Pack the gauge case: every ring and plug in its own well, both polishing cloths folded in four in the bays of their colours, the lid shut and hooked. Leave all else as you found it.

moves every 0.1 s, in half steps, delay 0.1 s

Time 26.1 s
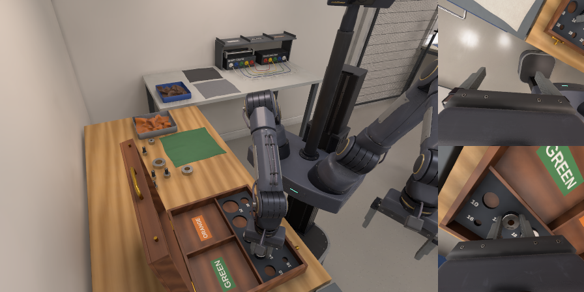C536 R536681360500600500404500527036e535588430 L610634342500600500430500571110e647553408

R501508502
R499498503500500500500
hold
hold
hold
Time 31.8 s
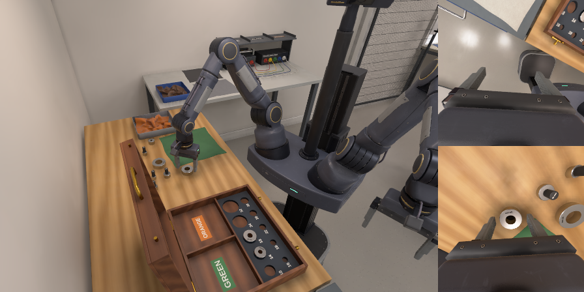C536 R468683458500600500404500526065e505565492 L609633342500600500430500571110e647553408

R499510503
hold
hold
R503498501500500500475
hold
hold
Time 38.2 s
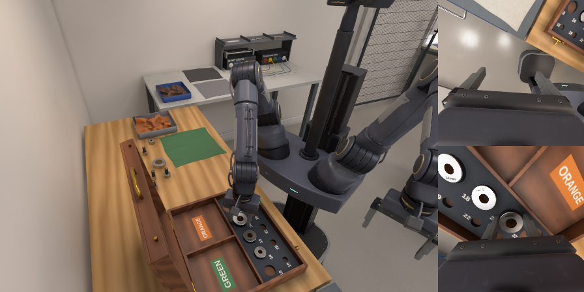C536 R522681390500600500404500526051e524571450 L610634342500600500430500571110e647553408

R501500502500500500514
R501500502500500500509
hold
hold
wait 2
R500484504
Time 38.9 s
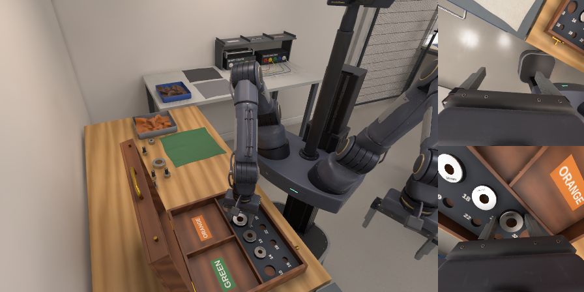C536 R522681390500600500404500526059e524572449 L610634342500600500430500571110e647553408

R500466504
R496444505
R487432510500500500505
R467442530
R446462550500502500504
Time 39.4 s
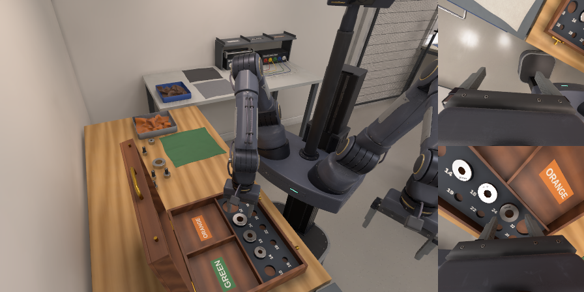C536 R519668393500600500404500526060e523566458 L610634342500600500430500571110e647553408

R433480563
R431494567500502500500
R429498568
R429498568500502500503
R431498567
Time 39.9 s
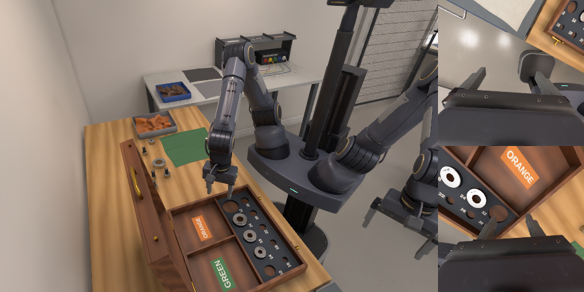C536 R502665409500600500404500528064e518562470 L610633342500600500430500571110e647553408

R431500567500502500505
R428500566
R430500565501502502500
R430498565501504502500
R430496565500504500504
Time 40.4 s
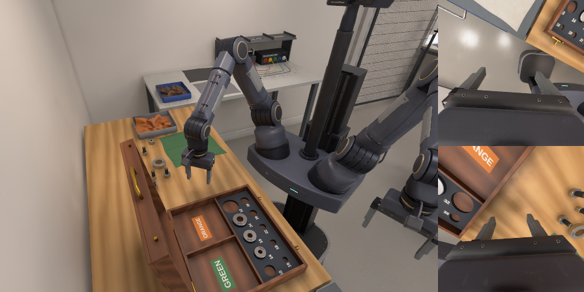C536 R482666427500600500405500530069e513561482 L610633342500600500430500571110e647553408

R432496564
R429498563
R432500564501502502500
R434500565500502500503
R433498566500502500500
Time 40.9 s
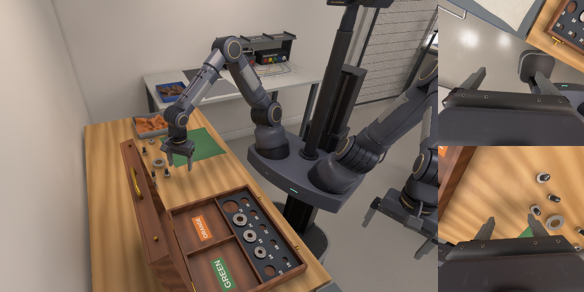C536 R463665444500600500405500532076e508563490 L609633342500600500430500571110e647553408

R427498569
R429498568501502502500
R429500568500504500504
R432506564
R434518560
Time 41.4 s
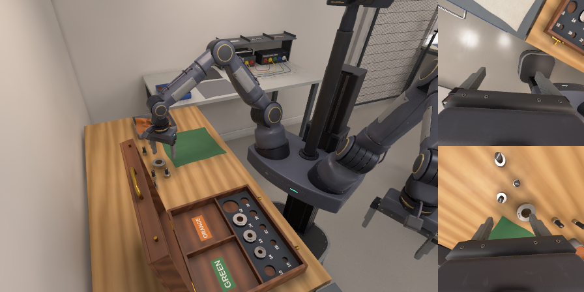C536 R441666464501600500406501534080e501568496 L609633342500600500430500571110e647553408

R454540540
R481554519501502502500
R496546505
R500530500
R503514501
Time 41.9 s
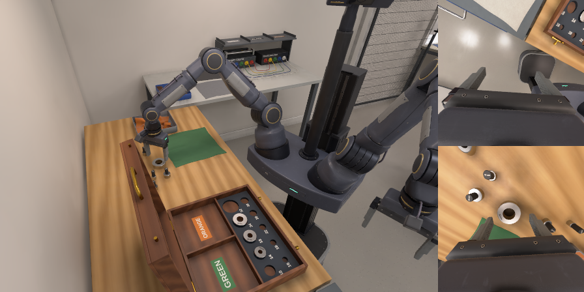C536 R434676470500600500406500535080e494574496 L609633342500600500430500571110e647553408

R503502501
hold
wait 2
R503502498498500501503
R504506495498500501495
R504514495
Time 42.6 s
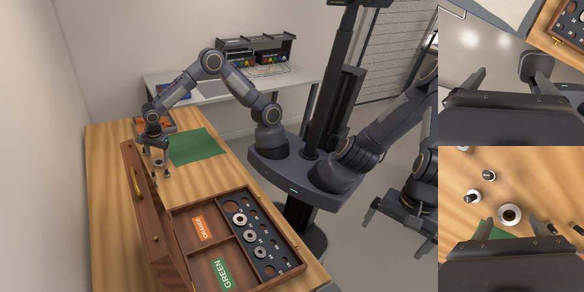C536 R435678469500600500406500535080e494574495 L609633342500600500430500571110e647553408

R503520493
R502522496
R503520498
R503516501
R503510501
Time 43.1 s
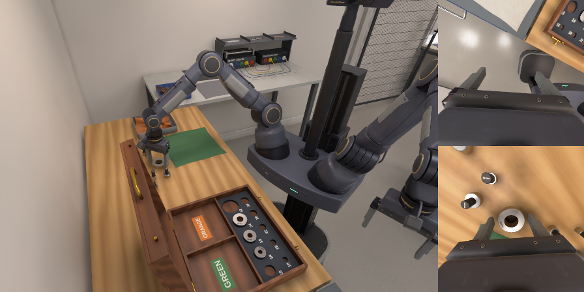C536 R435683468500600500406500535075e492576494 L609633342500600500430500571110e647553408

hold
hold
R500498500500500500474
hold
hold
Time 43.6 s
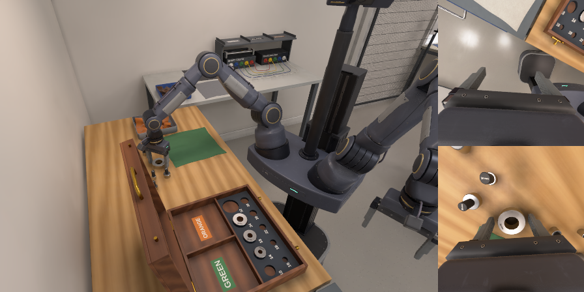C536 R435685468500600500406500535075e491577494 L609633342500600500430500571110e647553408

hold
hold
hold
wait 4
R504484502
R504468502
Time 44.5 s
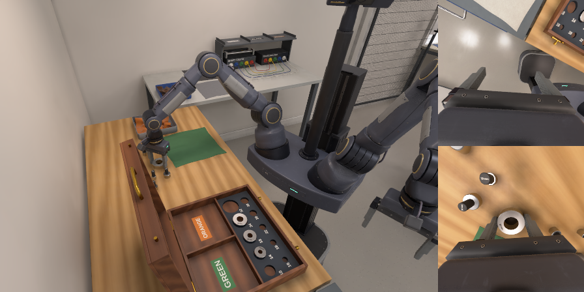C536 R435684468500600500406500535057e492577494 L609633342500600500430500571110e647553408

R501444502
R503426498
R523424483
R542436469
R560460456
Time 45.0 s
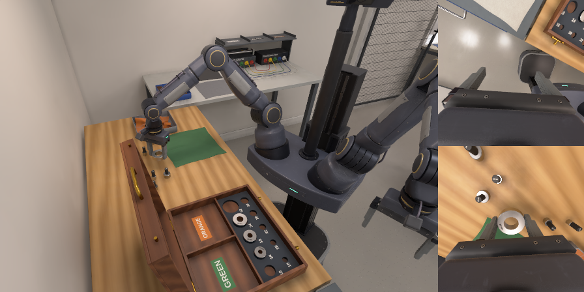C536 R439668466500600500406500535057e500568496 L609633343500600500430500571110e647553408

R571482448
R575494443
R574496444
R574498444
R574500444
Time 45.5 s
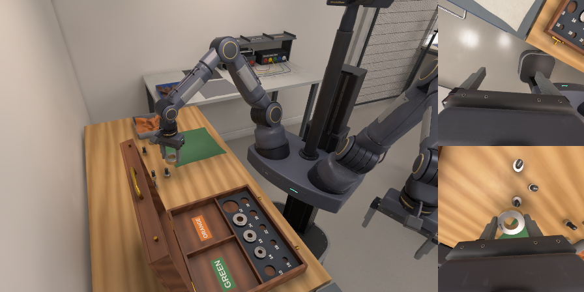C536 R456665452499600500406500535057e507563494 L609633342500600500430500571110e647553408

R577500445
R578498444
R575496446
R575498446
R577498445
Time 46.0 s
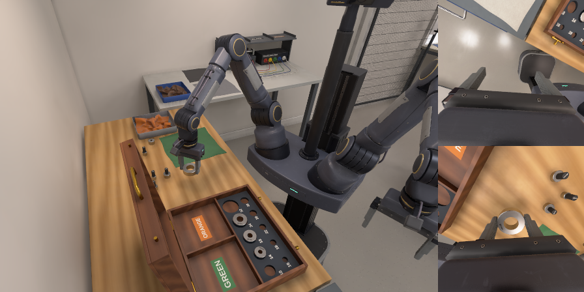C536 R476665437499600500406499535057e512560489 L609633342500600500430500571110e647553408

R577496445
R577496445
R575496446
R575496446
R577498445
